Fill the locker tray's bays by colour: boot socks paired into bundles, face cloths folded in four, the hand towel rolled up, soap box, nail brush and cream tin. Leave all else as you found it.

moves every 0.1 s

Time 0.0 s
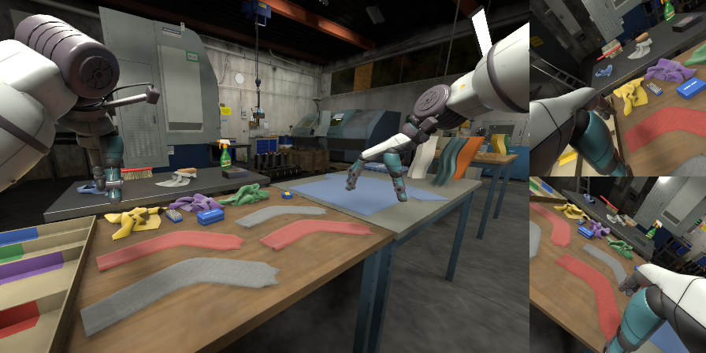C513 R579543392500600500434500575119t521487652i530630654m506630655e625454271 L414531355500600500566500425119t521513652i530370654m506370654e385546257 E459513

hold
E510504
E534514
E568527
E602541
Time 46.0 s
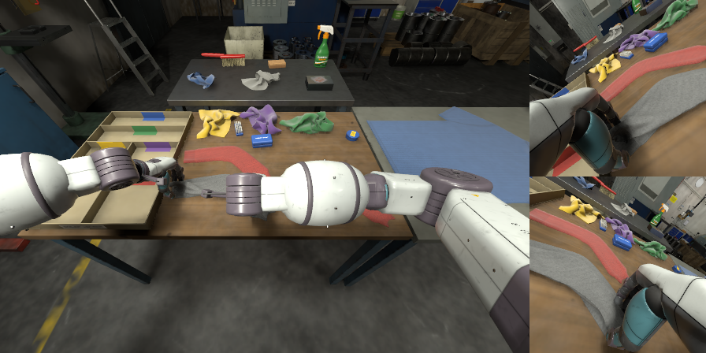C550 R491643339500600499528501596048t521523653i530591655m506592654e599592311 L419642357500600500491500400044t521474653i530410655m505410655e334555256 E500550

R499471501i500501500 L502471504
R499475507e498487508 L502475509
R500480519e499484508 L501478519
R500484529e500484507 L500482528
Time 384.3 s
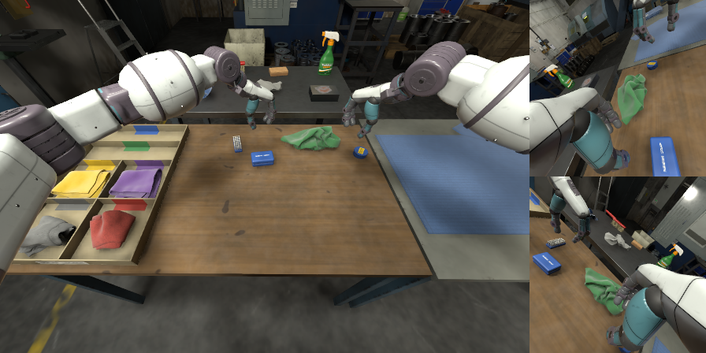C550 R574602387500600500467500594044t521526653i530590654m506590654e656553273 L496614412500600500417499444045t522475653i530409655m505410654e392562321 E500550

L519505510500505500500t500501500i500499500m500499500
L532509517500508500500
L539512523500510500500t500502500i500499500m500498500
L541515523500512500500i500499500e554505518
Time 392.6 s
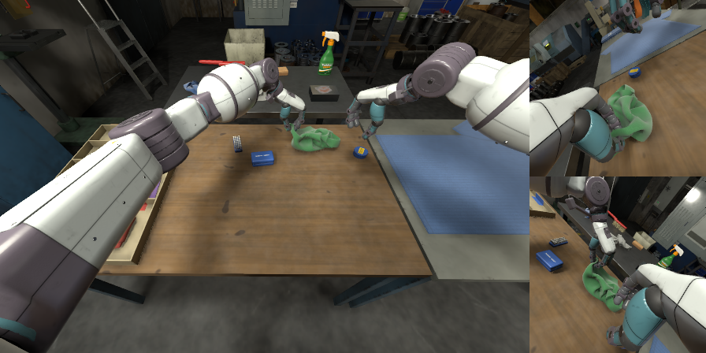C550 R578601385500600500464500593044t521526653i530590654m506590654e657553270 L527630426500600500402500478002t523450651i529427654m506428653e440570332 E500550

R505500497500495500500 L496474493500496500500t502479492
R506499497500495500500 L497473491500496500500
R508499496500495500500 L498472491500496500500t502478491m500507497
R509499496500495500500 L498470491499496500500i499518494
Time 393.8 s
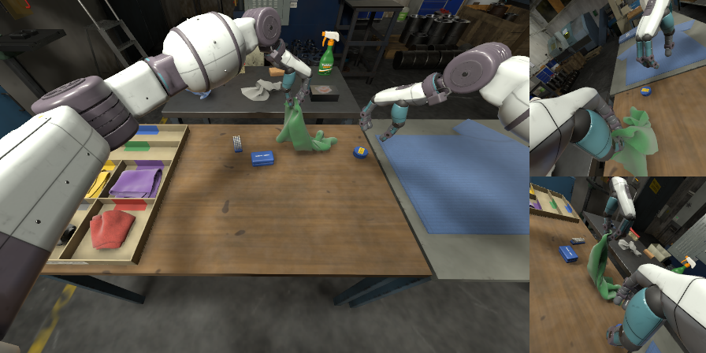C550 R588600380500600501445500583044t521526653i530590654m506590654e662550262 L525593414499600499408499460002t522450652i529427654m505428654e418555332 E500550

R509498493500494500500 L496472486500495500500
R511498492500495500500 L496472484499495500500e484484497
R513499492499495500500 L496472483499495500500e485483497
R513499492499495500500 L498472481499495500500e485484497
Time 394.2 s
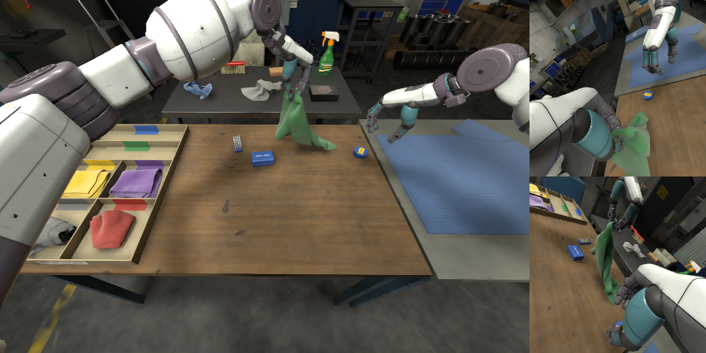C550 R592599377500600501439500580044t521526653i530590654m506590654e663549258 L524583408499600500411499454002t522450652i529427654m505429654e412549331 E500550

R512499492500495500500 L499473479500495500500e485487496
R511499491500495500500 L499474478500495500500e486487496
R510496491500495501500 L499472477500495500500e487485496
R510498491499495500500 L498475476499495500500e487486496
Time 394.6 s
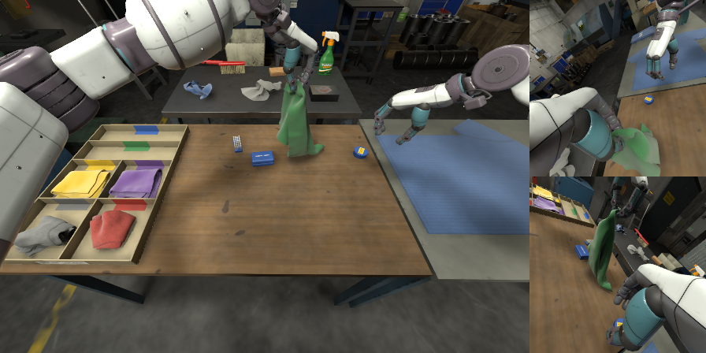C550 R597598373500600501433499574044t521526653i530590654m506590654e665548254 L523571398499600500415500447002t521450652i529427654m505428654e406543329 E500550

R511499491499495500500 L497476475499495500500e487487496
R511499492500495500500 L497476475499495500500e487486495
R510499491500495500500 L497475476499495500500
R509499490500495500500 L498474477499495500500
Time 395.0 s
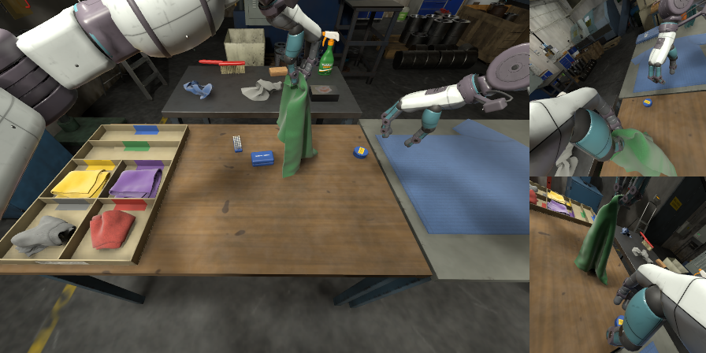C550 R601597369500600501428500569044t521526653i530590654m506590654e666547250 L522561388500600499419499441002t521450652i529428654m505428654e401537328 E500550

R509499490499495500500 L499475479500495500500
R508499491499495500500 L501474481500495500500
R507498492500494500500 L502474482499496500500
R507498492500495500500 L501473483499497500500
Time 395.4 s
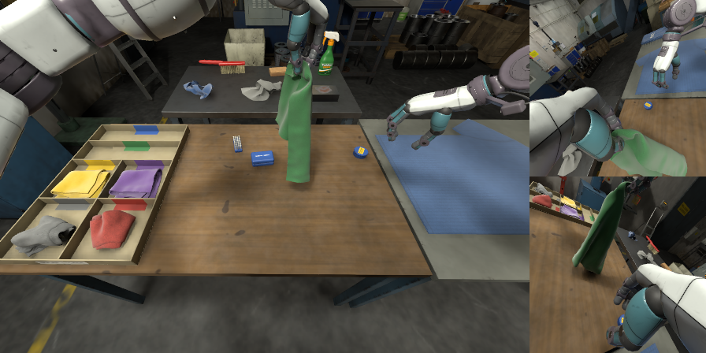C550 R604597365500600501423500563044t521526653i530590654m506590654e667546247 L522550380500600499423500436002t521450652i529428654m505428654e399532327 E500550

R507497493500495500500 L500473483500498500500e499481498
R506497492499495500500 L499473485500498500500e498480497
R506497492499495500500 L499472486500497500500
R505497492500495500500 L499473486499497500500
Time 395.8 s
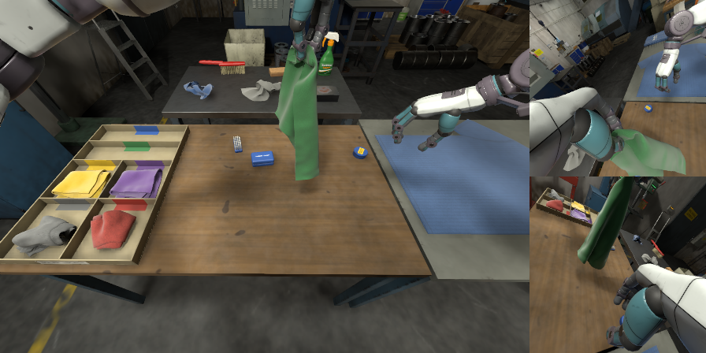C550 R607596363500600500419500558044t521526653i530590654m506590654e668546245 L522540375500600500426500433002t521450652i529428654m505428654e398525326 E500550

R504498492500495500500 L500473486
R504497492500495500500 L500472487500498500500
R504497493500495500500 L499472488500497501500
R504497494500496500500 L498477489
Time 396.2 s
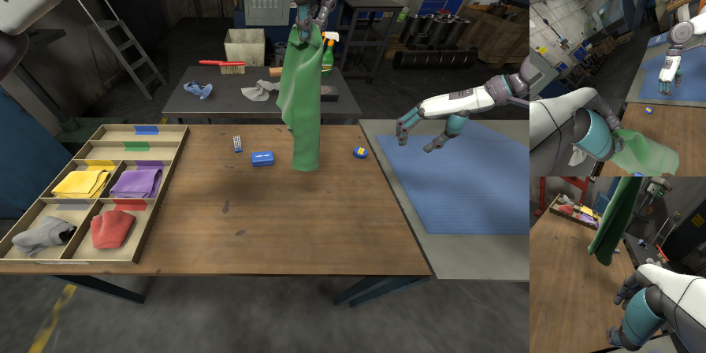C550 R608595359500600501415499552044t521526653i530590654m506590654e668545243 L521529369500600499428499431001t521450652i529428654m505428654e399519325 E500550

R503499496499497500500 L498483491500499500500
L499492495
hold
hold
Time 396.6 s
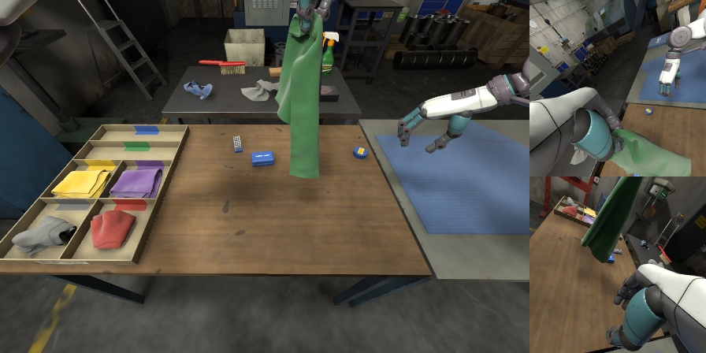C550 R609595359500600500414500551044t521526653i530590654m506590654e668545243 L521526367500600499428500430001t521450652i529428654m505428654e399516325 E500550

hold
hold
hold
hold
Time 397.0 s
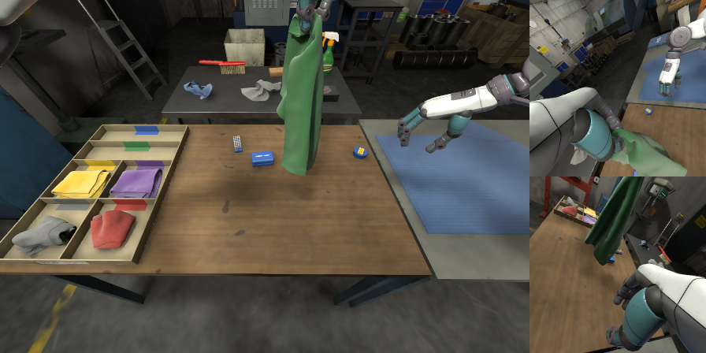C550 R609595359500600500414500551044t521526653i530590654m506590654e668545243 L521526368500600499428500431001t521450652i529428654m505428654e399516325 E500550

hold
hold
hold
hold
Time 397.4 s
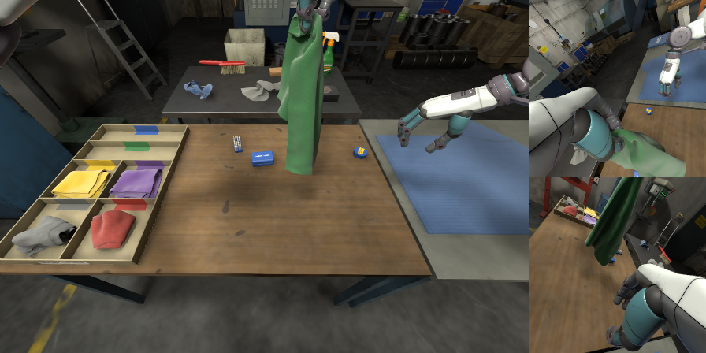C550 R609595359500600500414500551044t521526653i530590654m506590654e668545243 L521526368500600499428500431001t521450652i529428654m505428654e399516325 E500550

hold
hold
hold
hold
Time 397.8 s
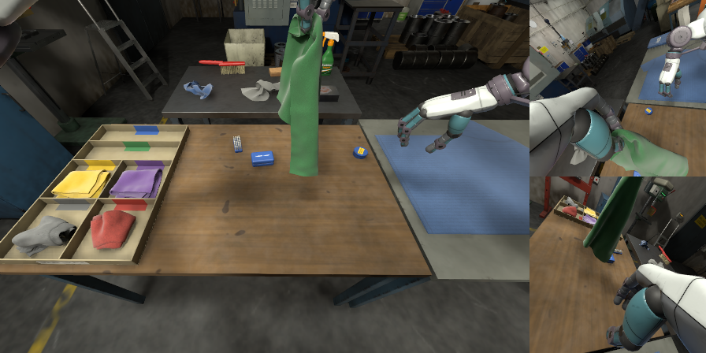C550 R609595359500600500414500551044t521526653i530590654m506590654e668545243 L521526368500600499428500431001t521450652i529428654m505428654e399516325 E500550

hold
hold
hold
hold
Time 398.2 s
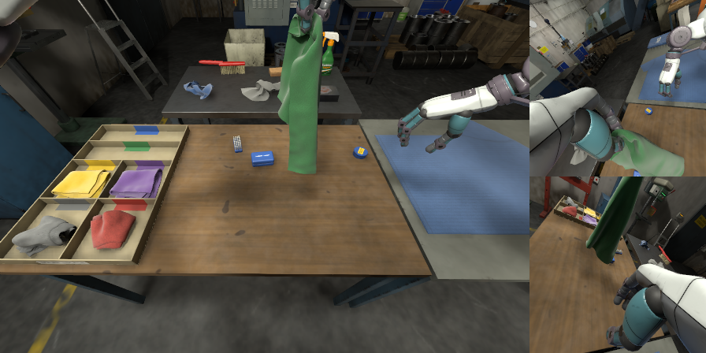C550 R609595359500600500414500551044t521526653i530590654m506590654e668545243 L521526368500600499428500431001t521450652i529428654m505428654e399516325 E500550

hold
hold
E497490
E491465
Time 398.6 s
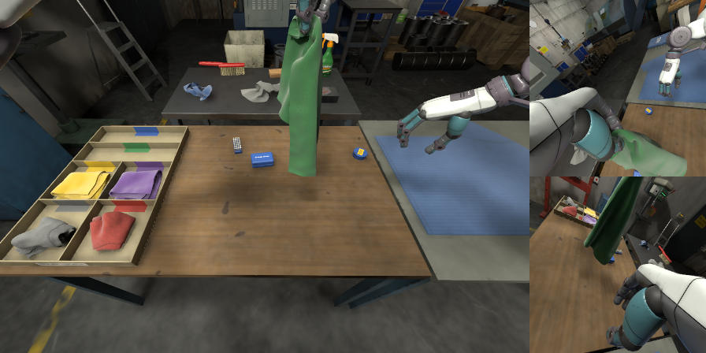C550 R608595359500600500414500550044t521526653i530590654m506590654e668545243 L520526367500600499428500430001t521450652i529428654m505428654e399517324 E500550

E483436
E478417
E479422
E486446
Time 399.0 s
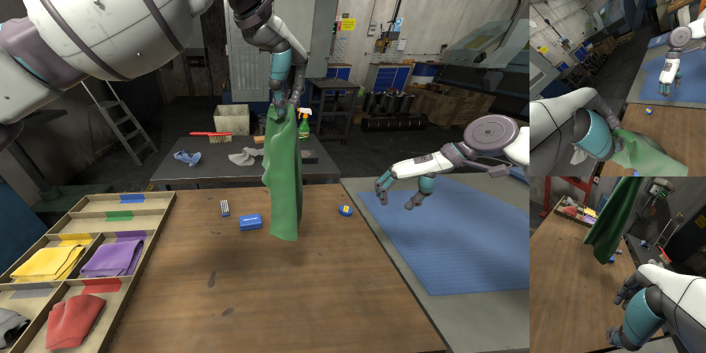C532 R597601365500600500410500543044t521526653i530590654m506590654e667551255 L509533366500600499435500424001t521450652i529428654m505428654e391523312 E495532

hold
hold
hold
hold
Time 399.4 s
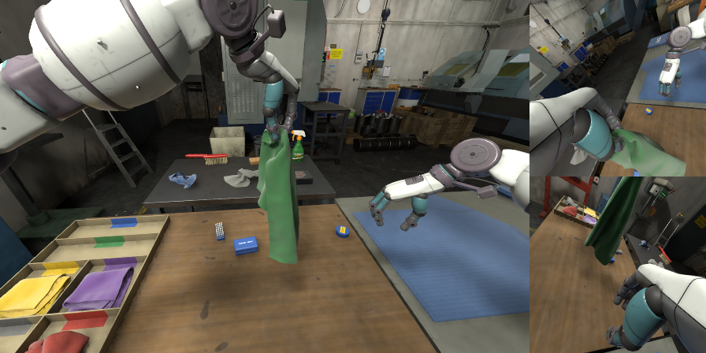C529 R595603366500600500409500541044t521526653i530590654m506590654e666553257 L506534366500600499436500423001t521450652i529428654m505428654e390524310 E494529

hold
hold
hold
hold
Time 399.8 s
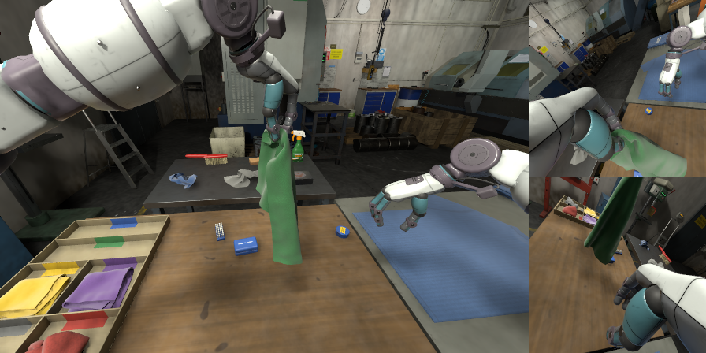C529 R595603366500600500409500541044t521526653i530590654m506590654e666553257 L506534366500600499436500423001t521450652i529428654m505428654e390524310 E494529

hold
hold
hold
hold
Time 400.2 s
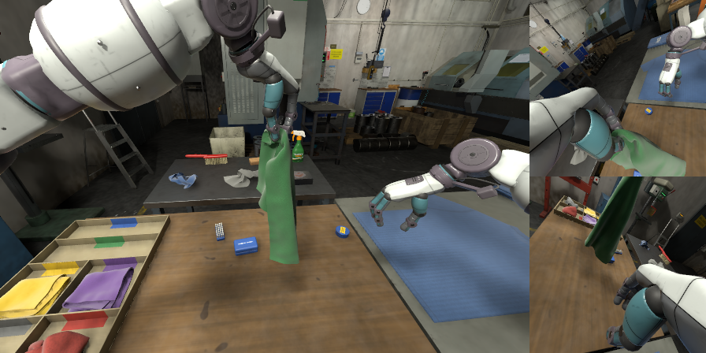C529 R595603366500600500409500541044t521526653i530590654m506590654e666553257 L506534366500600499436500423001t521450652i529428654m505428654e390524310 E494529

hold
hold
hold
hold
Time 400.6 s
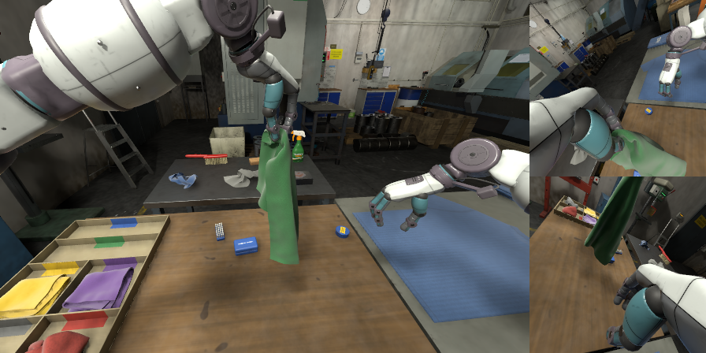C529 R595603366500600500409500541044t521526653i530590654m506590654e666553257 L506534366500600499436500423001t521450652i529428654m505428654e390524310 E494529

hold
hold
hold
hold
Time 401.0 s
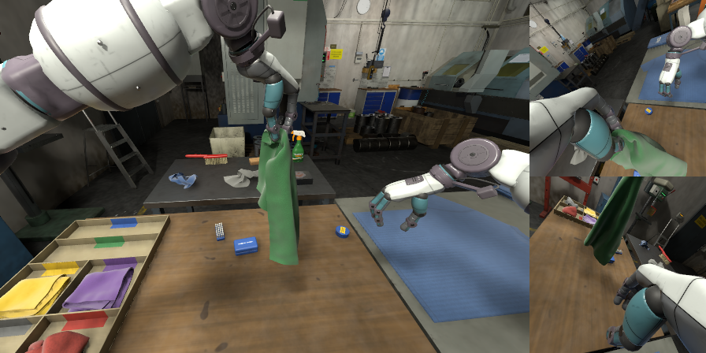C529 R595603366500600500409500541044t521526653i530590654m506590654e666553257 L506534366500600499436500423001t521450652i529428654m505428654e390524310 E494529

hold
hold
hold
hold
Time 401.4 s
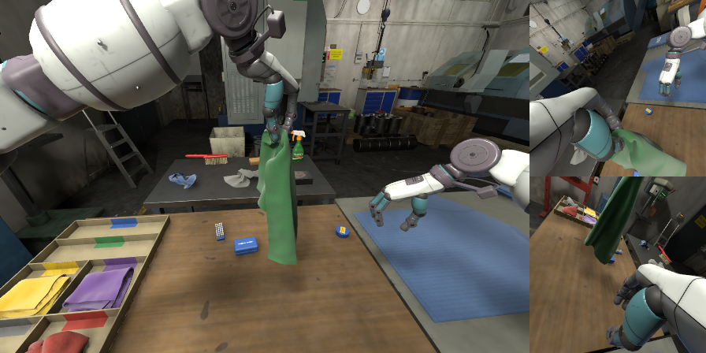C529 R595603366500600500409500541044t521526653i530590654m506590654e666553257 L506534366500600499436500423001t521450652i529428654m505428654e390524310 E494529

hold
hold
hold
hold
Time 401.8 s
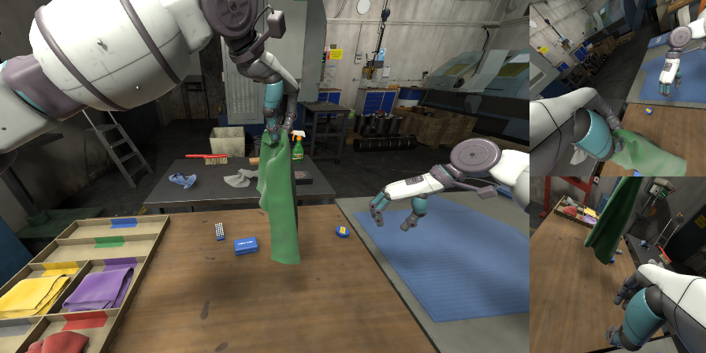C529 R595603366500600500409500541044t521526653i530590654m506590654e666553257 L506534366500600499436500423001t521450652i529428654m505428654e390524310 E494529

hold
hold
hold
E500506
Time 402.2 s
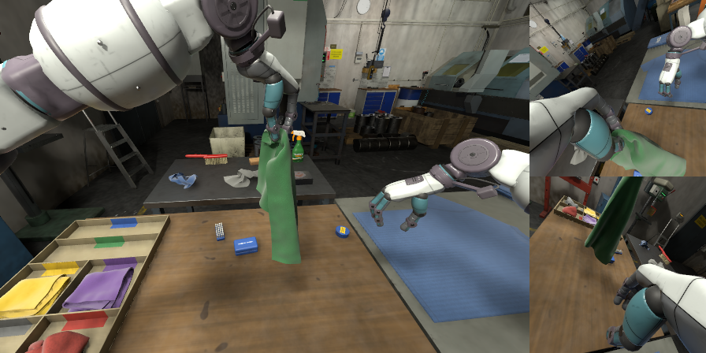C529 R595603366500600500409500541044t521526653i530590654m506590654e666553257 L506534366500600499436500423001t521450652i529428654m505428654e390524310 E494529

E500527
E500556
E500579
E500582
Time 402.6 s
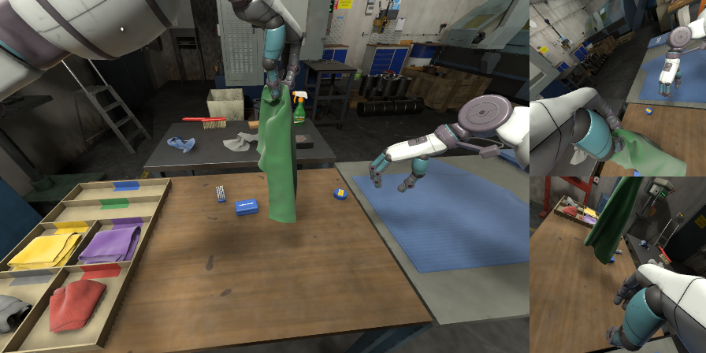C541 R595598367500600500409500542044t521526653i530590654m506590654e666548258 L507529367500600499436500424001t521450652i529428654m505428654e390520312 E494541

E500562
hold
hold
hold
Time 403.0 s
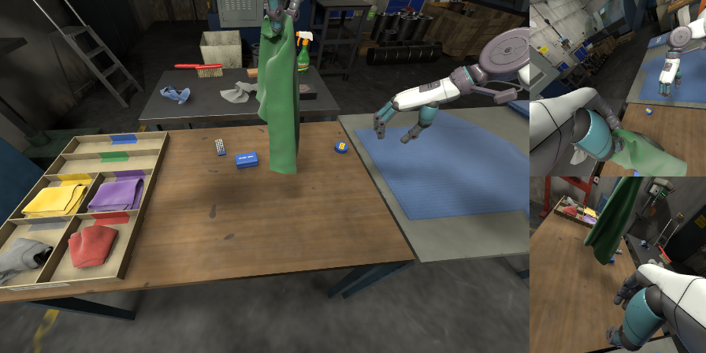C550 R596595369500600500409500542044t521526653i530590654m506590654e666545260 L507526369500600499435500424001t521450652i529428654m505428654e390516314 E494550

hold
hold
hold
hold
hold
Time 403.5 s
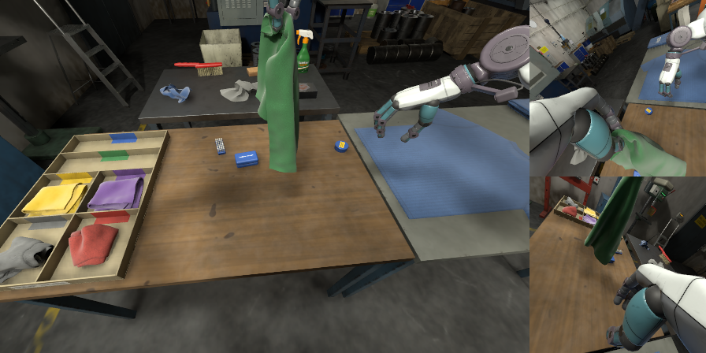C551 R596595369500600500409500542044t521526653i530590654m506590654e666545260 L507526369500600499435500424001t521450652i529428654m505428654e390516314 E494550

L503500506500498500500
L507501512500496500500e509495504
R500500500 L511502522500493500500e514493506
L512503528500492500500e518494508
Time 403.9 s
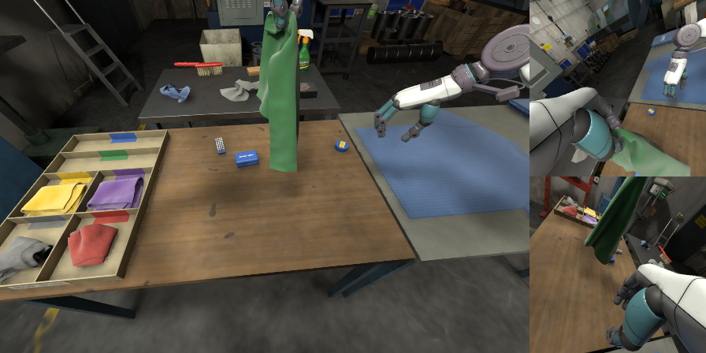C550 R596594369500600500409500542044t521526653i530590654m506590654e666545259 L509526373500600499439499420001t521450652i529428654m505428654e394514316 E494550

L512503531500491500500
L511506529500491500500
L510507527501491500500
L509508526501491500500t504477490
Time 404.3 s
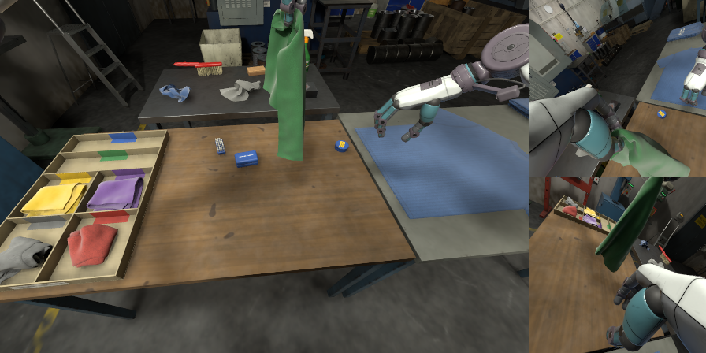C551 R596594369500600500409500542044t521526653i530590654m506590654e666545259 L514528385500600498450498414001t521450652i529428654m505428654e402513319 E494550

L509509523501491500500
L508510521501491500500
L508511518501491500500
L507511515501491500500e513497504
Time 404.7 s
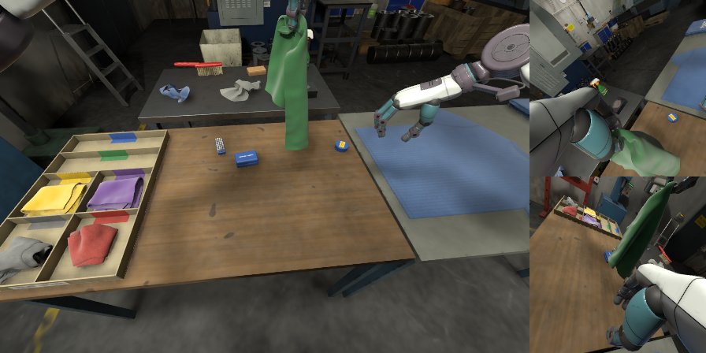C551 R596594369500600500409500542044t521526653i530590654m506590654e666545259 L517532394500600498461499408001t520450652i529428654m505428654e408513322 E494550

L506511513501492500500
L505511512501493500500
L504517511501493500500i500518493
L505514511501493500500
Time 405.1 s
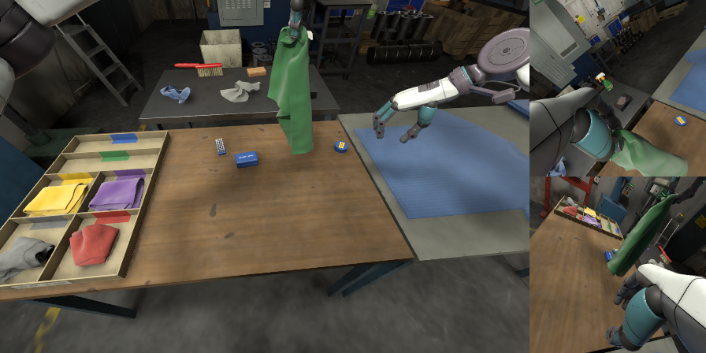C550 R596596369500600500409500542044t521526653i530590654m506590654e666545260 L519538400500600499471499404001t520450652i530428654m505428654e413515324 E494550

L504516509501494500500
L504519508500494500500
L504520506500493500500
L505519504500494500500e507504503
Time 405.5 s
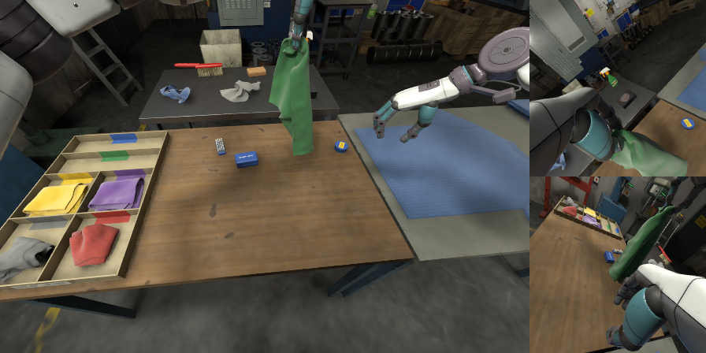C550 R596595369500600500409500542044t521526653i530590654m506590654e666545260 L521546403500600499480499402001t521450652i531428654m505428654e416518325 E494550

L506520501
L506521498501499501500
L506521494
L506521491
